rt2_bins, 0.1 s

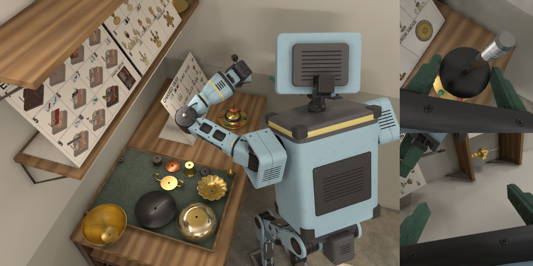R 477 -34 341, 62 70 34, -23 -25 94, 110. L 551 140 261, 60 -19 -78, -31 -95 0, 69. Base. Camera -591 700 1274, 64 -21 -74, -32 -95 -1

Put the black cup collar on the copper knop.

0 128 128 128 128 128 128 1 128 128 121 128 128 128 118 128 128 128
